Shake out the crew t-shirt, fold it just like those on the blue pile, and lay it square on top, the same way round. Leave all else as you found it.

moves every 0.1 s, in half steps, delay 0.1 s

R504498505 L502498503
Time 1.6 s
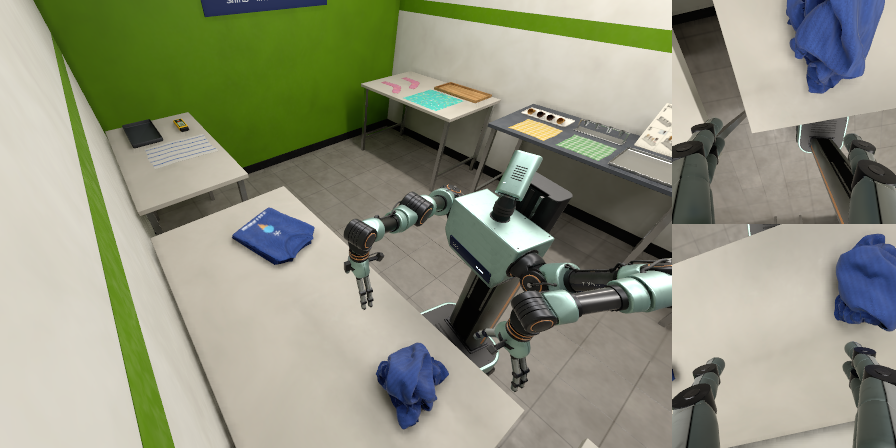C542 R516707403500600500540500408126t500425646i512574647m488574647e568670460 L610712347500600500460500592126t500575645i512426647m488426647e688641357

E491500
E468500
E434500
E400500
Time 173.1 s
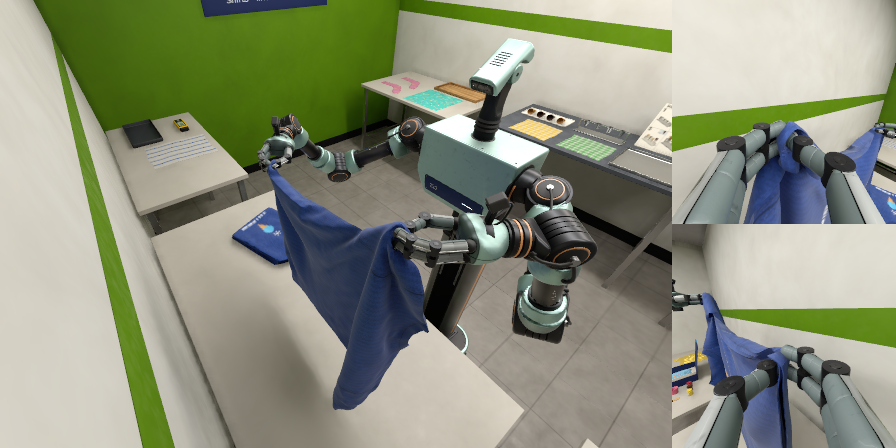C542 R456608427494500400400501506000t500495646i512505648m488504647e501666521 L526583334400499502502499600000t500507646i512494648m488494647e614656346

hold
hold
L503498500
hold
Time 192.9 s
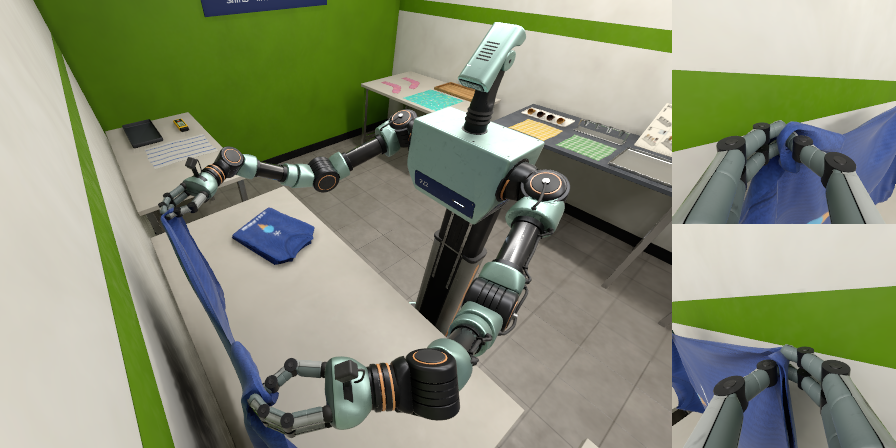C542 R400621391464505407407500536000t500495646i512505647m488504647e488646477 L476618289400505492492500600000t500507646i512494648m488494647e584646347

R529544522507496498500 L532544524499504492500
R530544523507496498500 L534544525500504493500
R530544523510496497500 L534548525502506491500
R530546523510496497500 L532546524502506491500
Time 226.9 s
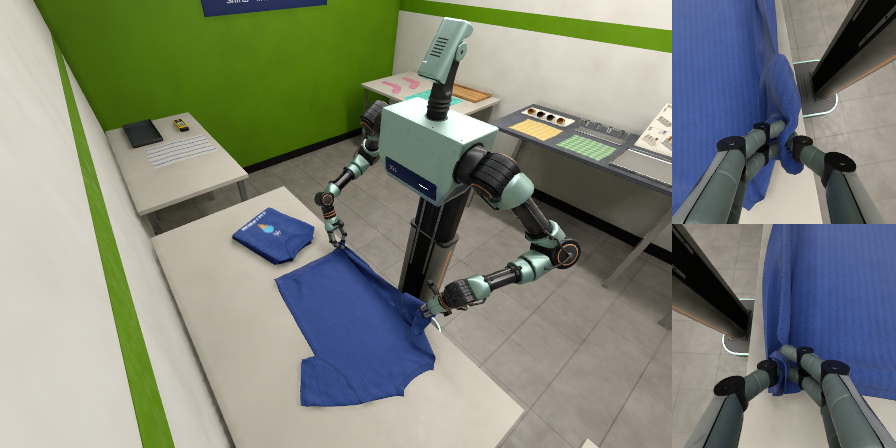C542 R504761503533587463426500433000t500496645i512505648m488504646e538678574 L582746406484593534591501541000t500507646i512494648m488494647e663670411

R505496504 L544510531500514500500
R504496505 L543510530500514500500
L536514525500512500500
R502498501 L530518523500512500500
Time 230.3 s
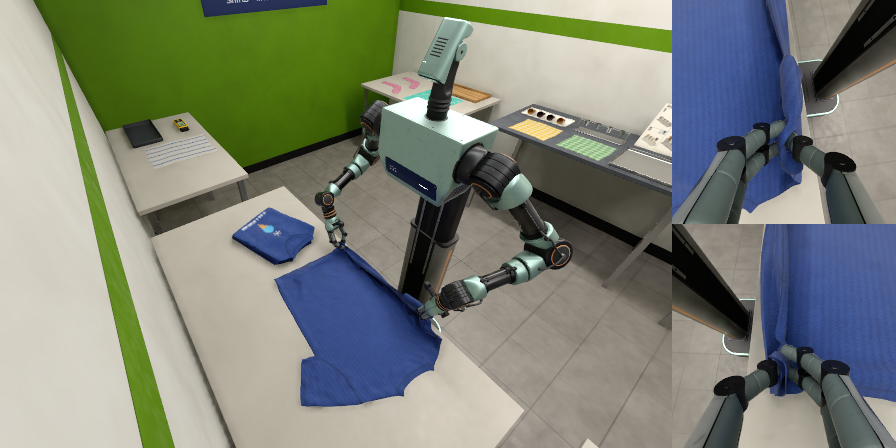C542 R504761503533587463426500433000t500496645i512505648m488504646e538679574 L578747404484593534590500544000t500507646i512494648m488494647e658675413

L470506480502496501500
R497500498 L470506480502496501500
R496502499 L470506480502496501500
R495502496 L470506480502496501500
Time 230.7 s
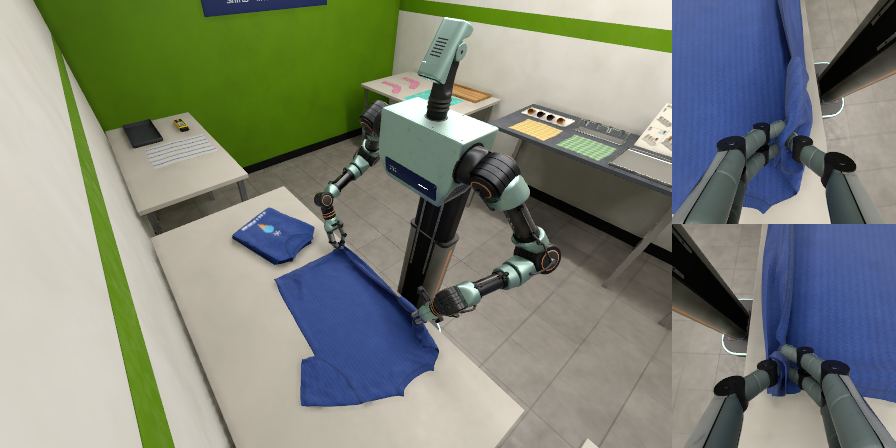C542 R503761503533587463426500433000t500496645i512505648m488504646e538679573 L571748400482592535588500547000t500507646i512494648m488494647e652680413

R497502498 L470506480502496501500
R497502498 L470508480502496501500
R497504498 L468514479
R495504496 L468522479503498502500
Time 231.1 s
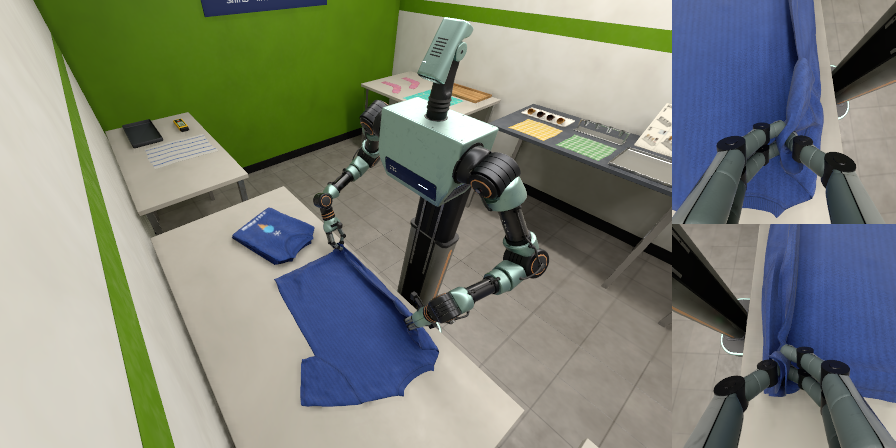C542 R502762502534587463426500433000t500496645i512505648m488504646e538680572 L565750396480591535587500550000t500507646i512494648m488494647e644685412

R494504495 L470524477503496502500
R494504495 L470526477503496502500
R494506495 L470526477502496501500
R495506496 L470526480502498501500
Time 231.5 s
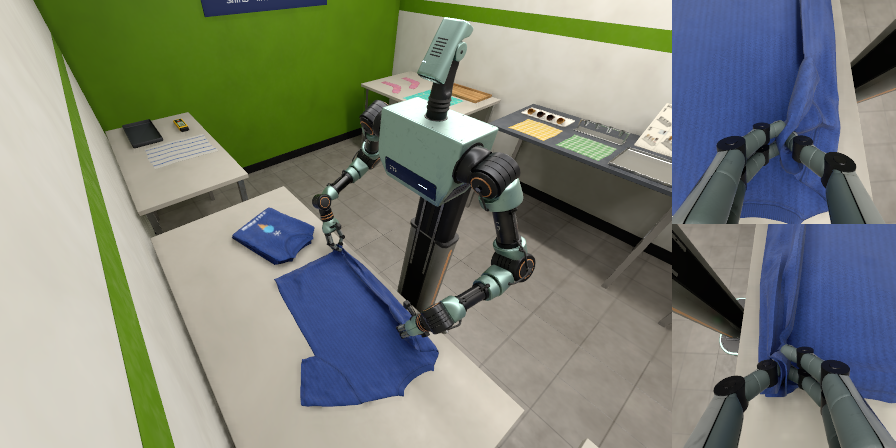C542 R501763501534587463426500433000t500496645i512505648m488504646e537682570 L558755391478590537586499552000t500507646i512494648m488494647e636689412

R494508495 L472528481502498504500
R495510496 L473530482
R495510496 L474532481503500502500
R497510498 L476530482503500502500
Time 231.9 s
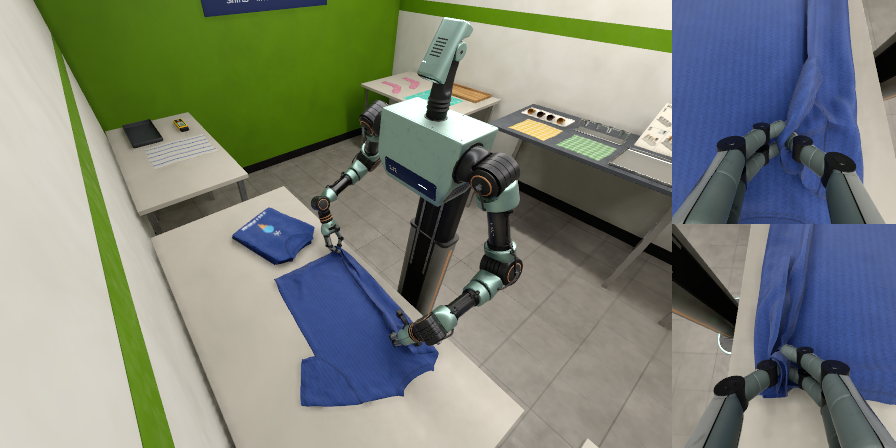C542 R500765500534587463426500433000t500496645i512505648m488504646e537683568 L553760388476589538585500552000t500507646i512494648m488494647e629691411

R497506498 L486520489
hold
hold
hold
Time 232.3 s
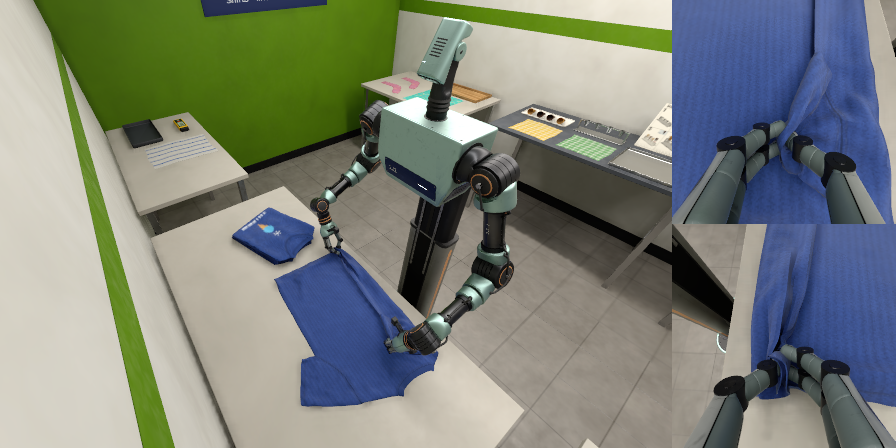C542 R499766499534587463426500433000t500496645i512505648m488504646e537684566 L549765385476588540585500552000t500507646i512494648m488494647e624692410

hold
hold
R501500498500502500500 L494500498
R500502497 L488502496
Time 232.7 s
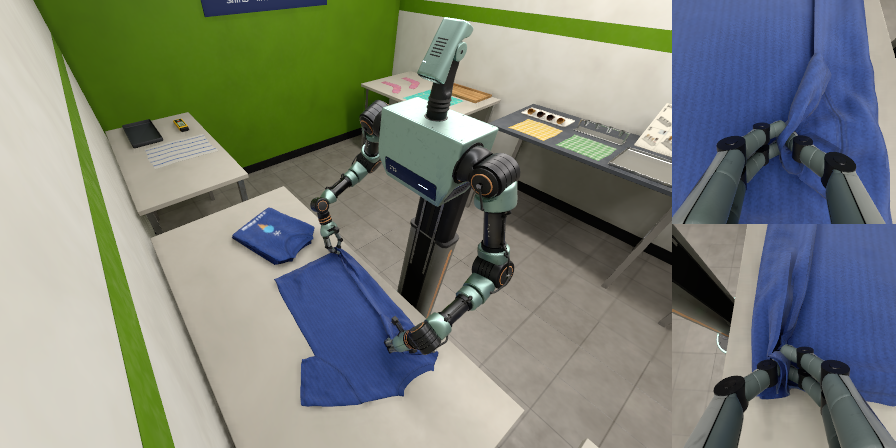C542 R499766500534587463426500433000t500496645i512505648m488504646e537684566 L549765385476589540585500552000t500507646i512494648m488494647e624693410

R498504499 L485502496502500501500
R497502498t500529481i500475485 L488502496i500525485
Rt500521487i500482489m500483491 L491502496t500476485i500519489m500518490
R498500499t500508495i500493495m500494496 Lt500490494i500507495m500507496
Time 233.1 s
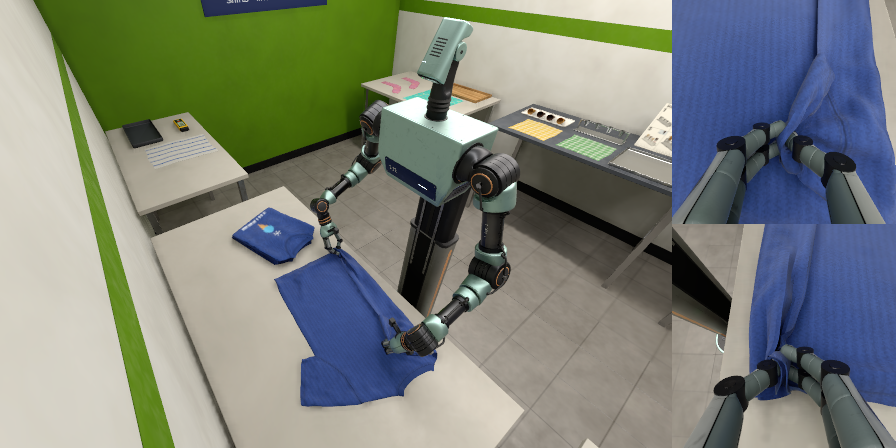C542 R498767499533587462425500434000t500496645i512505648m488504646e537684566 L547765385475588540585500552000t500507646i512494648m488494647e621693409

R498500499t500491500i500508499m500508500 L498498499t500507499i500493499m500493500
R498498499t500495500i500503498m500503500 L498498499t500503499i500498499m500498500
R498498499t500486501i500511499m500511501 L497498498t500511500i500489500m500489500
R497498498t500494501i500505500m500505501 L497498498t500505500i500495500m500495500
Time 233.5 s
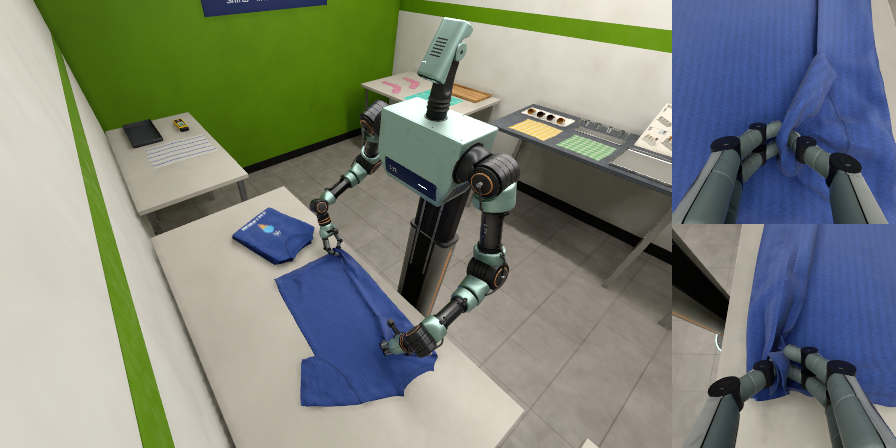C542 R498767499533587463425500434001t500490645i512509646m488509646e536685565 L546766384475588540585500552003t500511645i512491647m488491647e619693409

R495498496t500490500i500510500m500510500 L495498496t500509500i500490500m500490500
R495496496t500497500i500504500m500504500 L495498496t500503500i500497500m500496500
R495498496t500493500i500508500m500508500 L497498498t500507500i500493500m500492500
R495498496t500497500i500504500m500504500 L497496498t500503500i500496500m500496500
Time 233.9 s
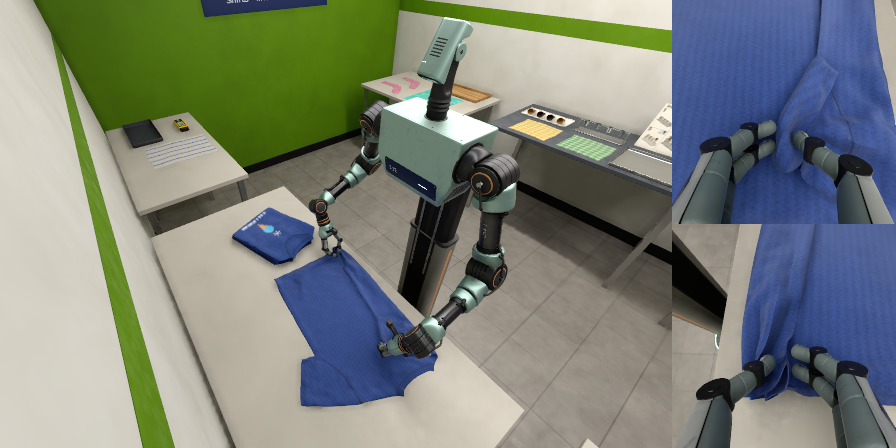C542 R497767498533587463425500434019t500481646i512517646m488517647e535685564 L544766383475588540585500552020t500519645i512482647m488482647e618693408

R497498498t500493500i500507500m500507500 L497498498t500507500i500493500m500493500
R497496498t500497500i500503500m500503500 L495498496t500503500i500496500m500497500
R498498496t500493500i500507500m500507500 L495498496t500507500i500493500m500494500
R496498495t500497500i500503500m500504500 L495496496t500503500i500496500m500497500
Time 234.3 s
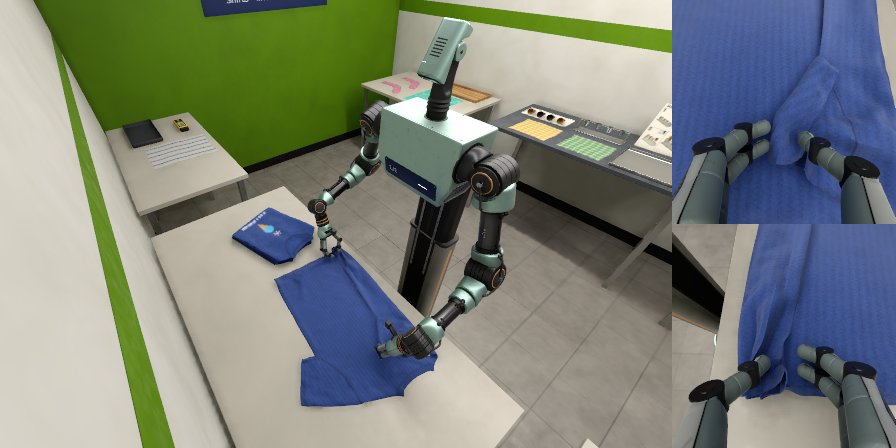C542 R496767497533587463425500434030t500476646i512523646m488523647e535686563 L544765383475588540585500552031t500525645i512477647m488476647e617693408

R495498496t500493500i500507500m500507500 L497498498t500507500i500494500m500493500
R495496496 L497498498
hold
Li500498500
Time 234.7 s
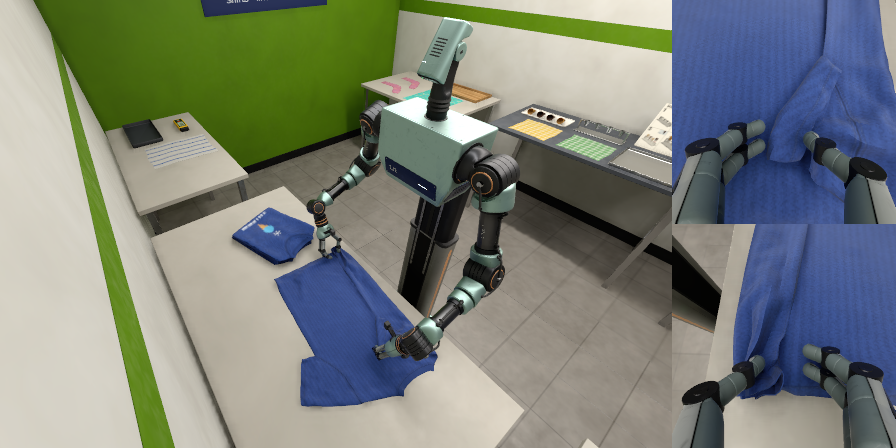C542 R494766496533587463425500434044t500469646i512530646m488530647e534686562 L542765382475588540585500552044t500531646i512470647m488470647e616693407

L502496501
R500494503t500499500i500501500m500501500 L503494500t500501500i500498500m500499500
R496480509 L506482492
R489466514t500498500i500502500m500502500 L510470487t500502500i500498500m500498500
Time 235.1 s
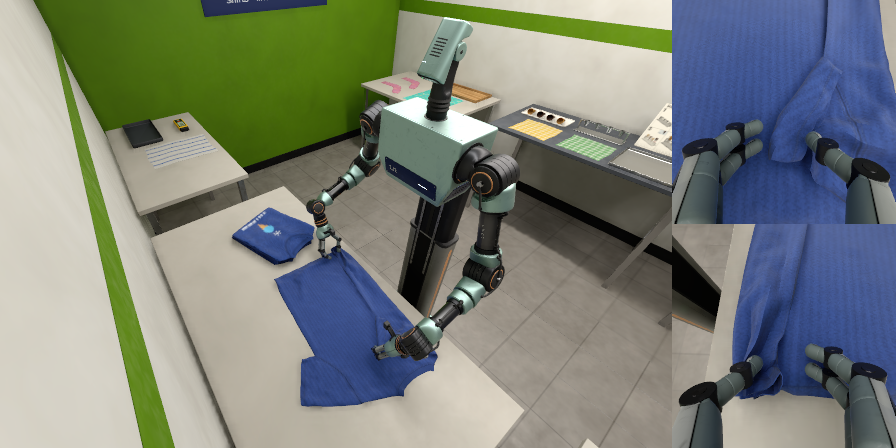C542 R494766496533587463425500434046t500468646i512531646m488531647e533686564 L542765381475588540585500552047t500533646i512469647m488469647e617693407

R485458516 L510460483
R484456518t500498500i500502500m500503500 L513458482t500502500i500498500m500498500
R484458518m500502500 L512460481
R484458518t500498500i500502500m500502500 L512462481t500502500i500498500m500498500
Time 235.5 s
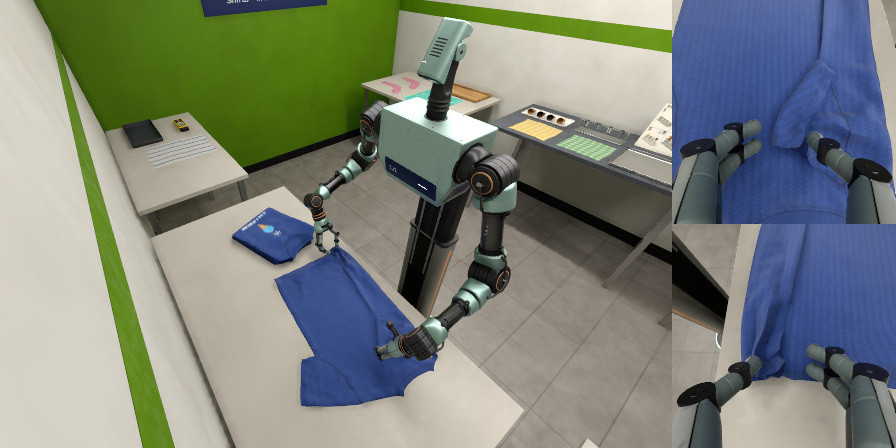C542 R491758500533587463425500434050t500466646i512533646m488533647e528680571 L544757378475588540585500552050t500534645i512467647m488467647e620691403

R484456518 L510460483
R484456518t500497500i500503500m500502500 L510460483t500502500i500498500m500498500
R483456520t500498500i500502500 L512460481i500498500m500498500
R484460518 L510462483
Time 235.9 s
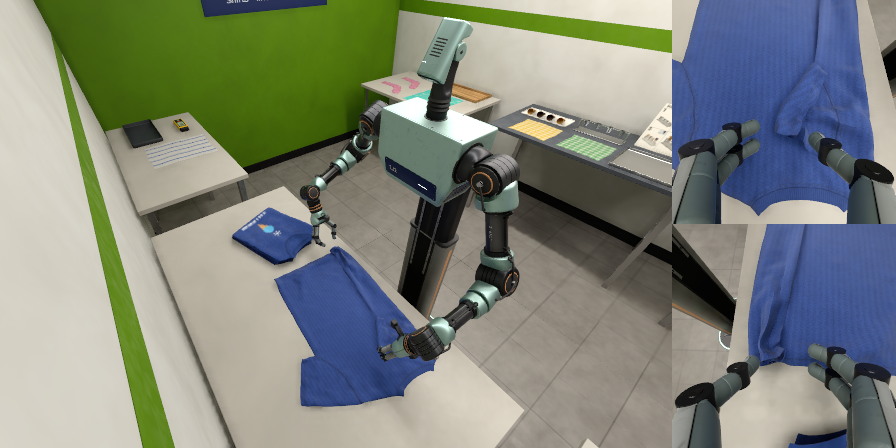C542 R487749503533587463425500434054t500464646i512535646m488535647e521672579 L546749374475588540585500552054t500536645i512465647m488465647e624689398

R492474511 L507476490
R499488504 L504490498
R502498501 L502498501
hold
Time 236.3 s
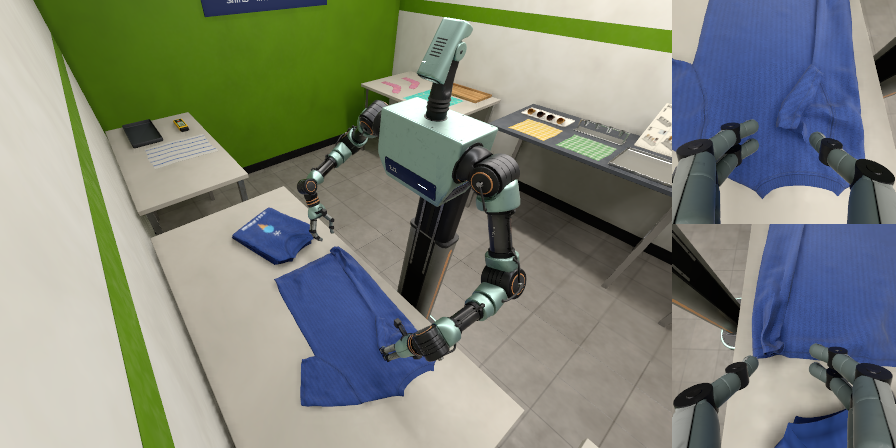C542 R486745505533587463425500434055t500463646i512536646m488535647e518668582 L547745372475588540585500552055t500537645i512464647m488464647e625687396

R502498501
L503498500
Re492498511 L503496500e504508495
Re482498517 Le506518492
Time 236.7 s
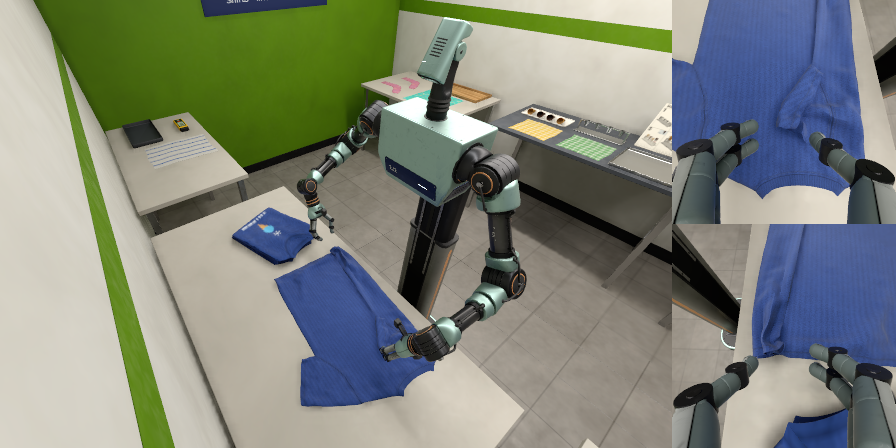C542 R486745505533587463425500434055t500463646i512536646m488535647e517668582 L547745372475588540585500552055t500537645i512464647m488464647e625688395

Re476496522 Le508524489
R500496500e480492517 Le506518492
Re469488522 L502498501e510526487
Re454484528 Le510536483
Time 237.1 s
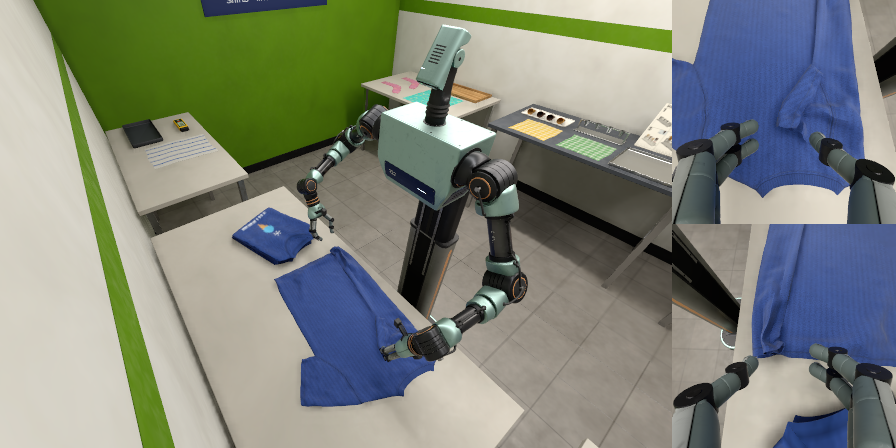C542 R485745505533587463425500434055t500463646i512536646m488535647e515668584 L547745372475588540585500552055t500537645i512464647m488464647e627690394

R503496500500500500500e448472526 Le510534480
Re442462521 Le510532480
Re445458514 L502498501e508526483
R502500501e451458506 L502500501e505520486
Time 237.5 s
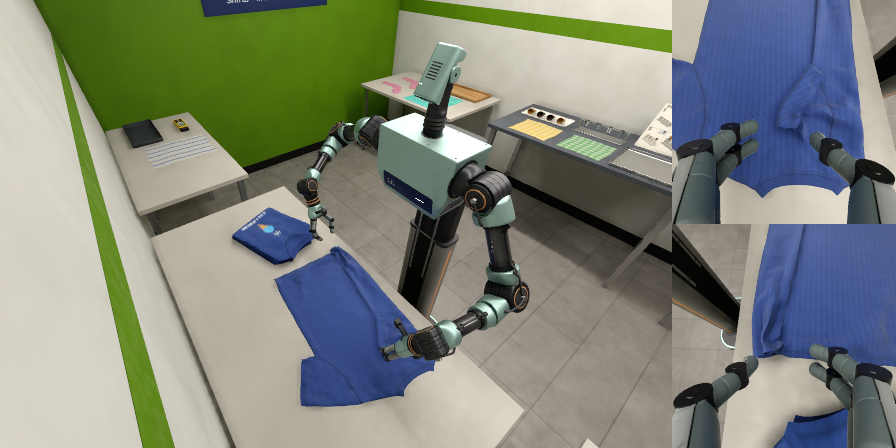C542 R486745505533587463425500434055t500463646i512536646m488535647e504663590 L547745372475588540585500552055t500537645i512464647m488464647e629697390

R502500501e464466501 Le502512491
Re478480499
hold
hold
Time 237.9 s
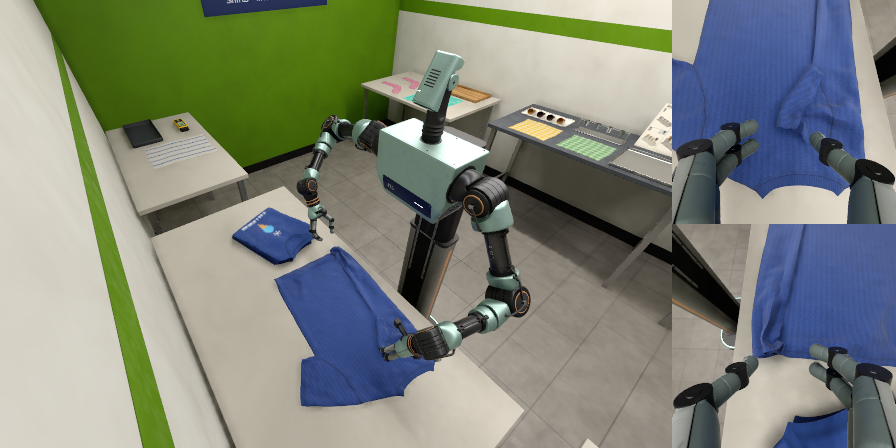C542 R486745505533587463425500434055t500463646i512536646m488535647e496656590 L547745372475588540585500552055t500537645i512464647m488464647e630700388

hold
R492502491499492504500 L487504498496512502500
R482506481501484508500 L472506494492524504500
R475508474500478510500 L460506493491532506500
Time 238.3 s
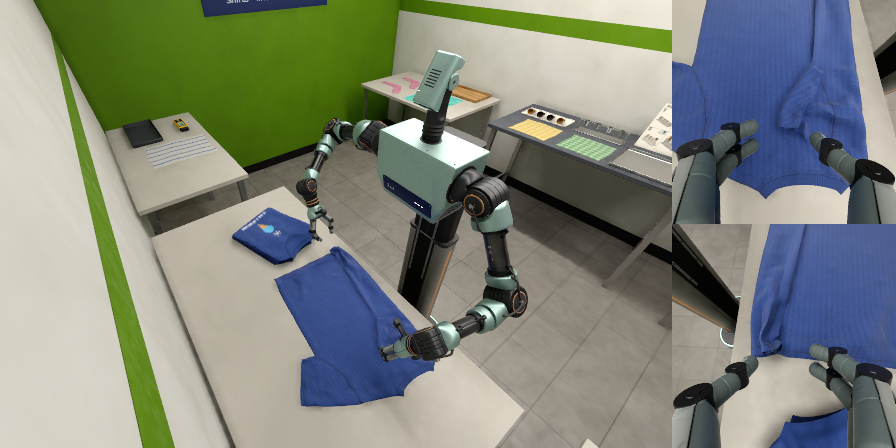C542 R484745504533587464427499431055t500463646i512536646m488535647e498660590 L545746371476589540588502548055t500537645i512464647m488464647e629701389

R473508472503478510500t500501500m500499500 L462508491489532504500t500499500i500501500m500501500
R474508471503476510500i500499500 L460508490489534504500
R476506472503476510500 L462508491489532504500
R476506472502476511500 L460506493488532506500
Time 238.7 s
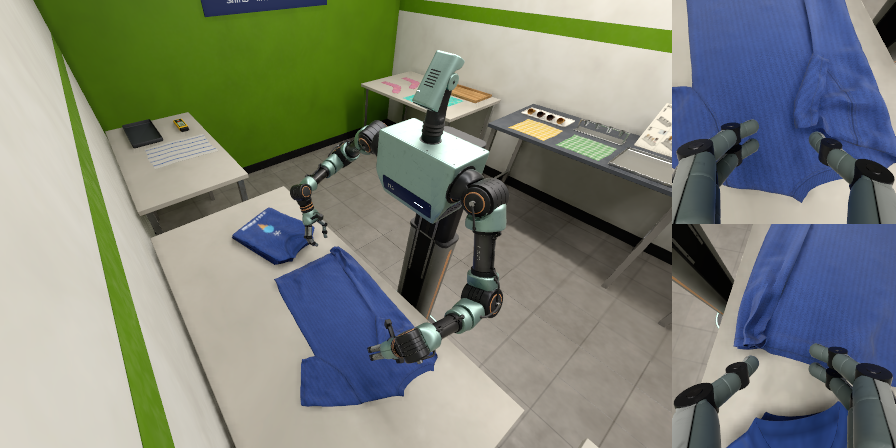C542 R479747498533590470440495420054t500464646i512535646m488535647e508685580 L537747370483591539596507526054t500536645i512465647m488465647e614706392

R475506474502478511500 L462506494488532506500
R476508475502478511500t500501500 L462506494488534506500i500501500m500501500
R476508475503478510500 L463506492489532504500
R476506472501478508500i500499500m500499500 L463506492489532504500t500499500
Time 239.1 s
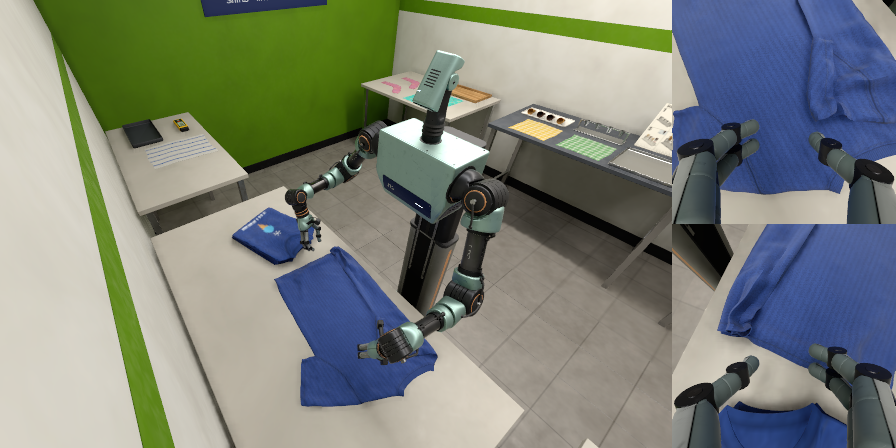C542 R473749492530592477455492411053t500464646i512535646m488535647e510700563 L528749368488593535599513500053t500536645i512465647m488465647e598708395

R476506472501478508500i500500501 L462506491488532506500
R476506472502476511500t500501500i500499500 L462508491488532506500i500501500m500501500
R475506474502476511500 L463506492488532506500
R476506472502478511500i500498500m500499500 L462506494489532504500t500499500
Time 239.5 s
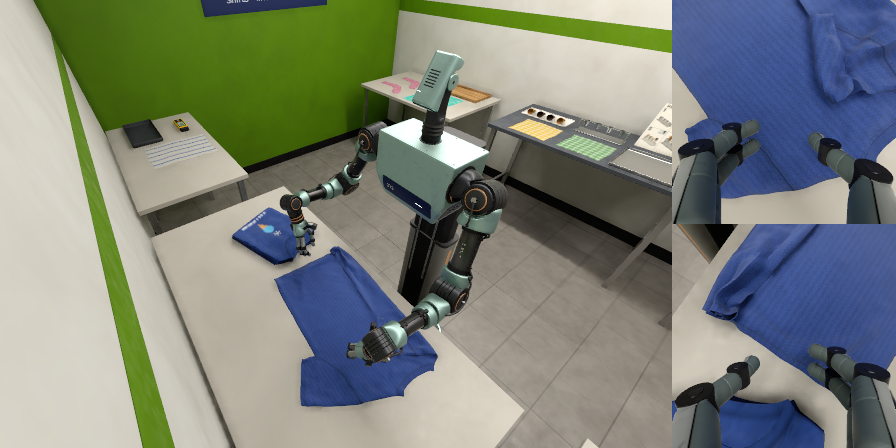C542 R467751486528594482471491405052t500465646i512534647m488534647e510706549 L520751366492595530596516476052t500535646i512466647m488466647e587707397

R476508472502478511500i500499500 L462506494489532504500
R476506472502476511500t500501500i500499500 L460506493490534507500t500499500i500501500m500501500
R475506474501476508500 L463506492490534507500
R476506475501478508500i500499500m500499500 L463506492488532506500t500499500i500501500m500501500
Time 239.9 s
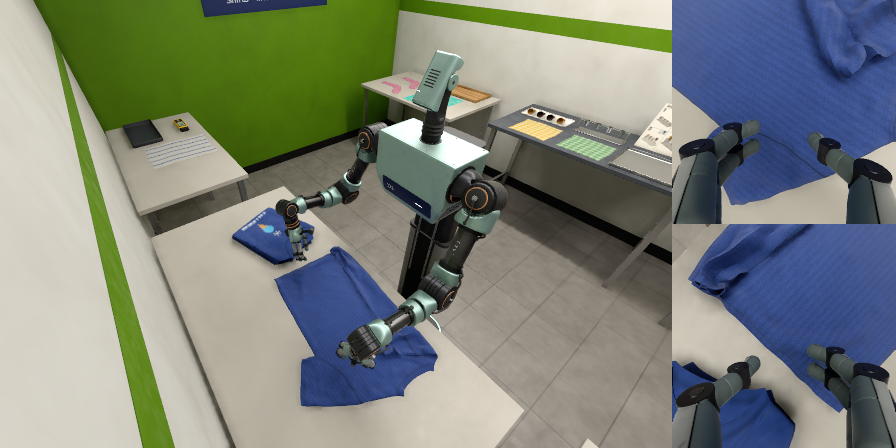C542 R461752481524596488488490401051t500466646i512533647m488533647e509709537 L512753364494597525587517453051t500534646i512467647m488467647e578704398

R476506475502478511500 L463508492488532506500
R475506474502478511500t500501500 L462506491488532506500t500499500i500501500m500501500
R476506472502478511500 L463506492489532504500
R476508472502478511500i500499500m500499500 L463506492488532506500t500499500i500501500m500501500
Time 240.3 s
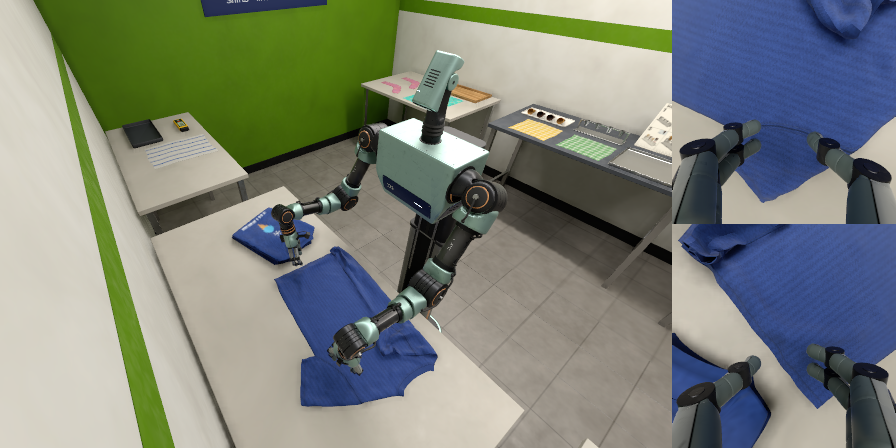C542 R457754476520598491502491400050t500466646i512533647m488533647e508710530 L505754362496598519575516436050t500534646i512467647m488467647e572702399

R476508475502478511500 L463506492488532506500
R476506475501478508500t500501500m500499500 L465506494488532506500t500499500i500501500m500501500
R476506475501476508500 L462506494488532506500
R476506472500476510500t500501500i500499500m500499500 L463508492491532506500t500499500i500501500m500501500
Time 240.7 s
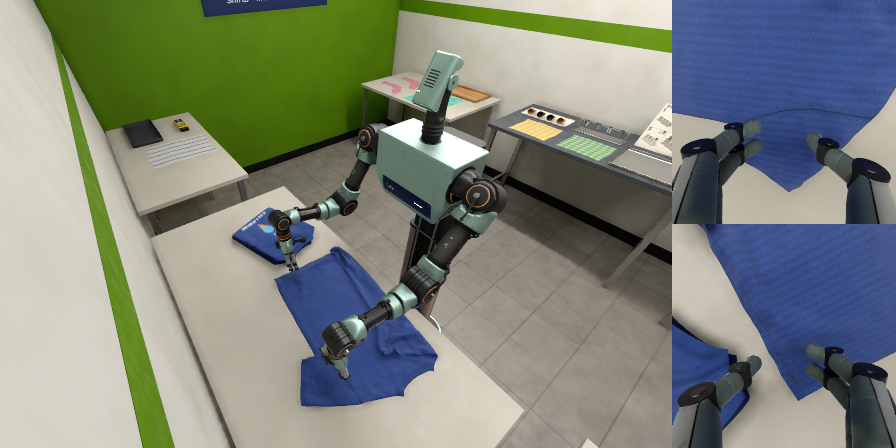C542 R450756470514599496521493402048t500467646i512532647m488532647e507710519 L496757361495599511555512417048t500533646i512468647m488468647e564698400

R476506475502478511500 L463506492491532506500
R478506473502478511500t500501500i500499500m500499500 L463504492488532506500t500499500i500501500m500501500
R476506475502478511500 L465506494488532506500
R475506474500476510500 L464506495488532506500
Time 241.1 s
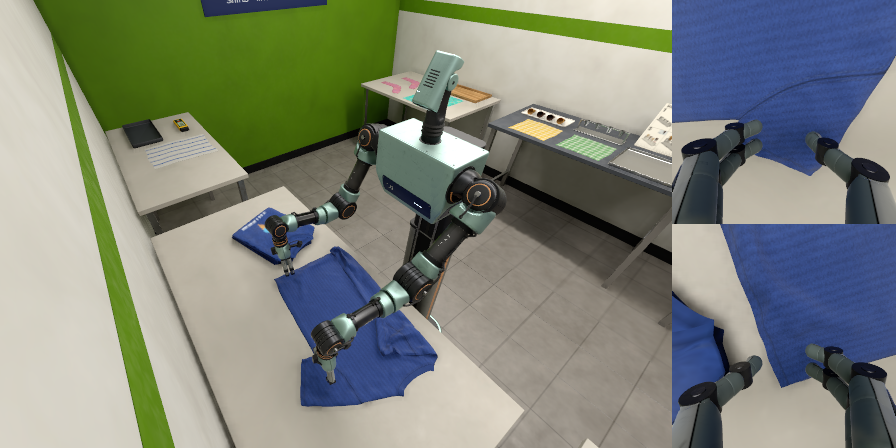C542 R445758465507600498537496407047t500468646i512531647m488531647e506708511 L488758359494600506534507406046t500532646i512469647m488469647e558693400

R475506474500478510500t500501500 L463506492490532507500t500499500i500501500m500501500
R478506473500478510500i500499500m500499500 L463506492490532507500
R478506476502478511500 L466506492491532506500
R485504484 L478502496492520504500
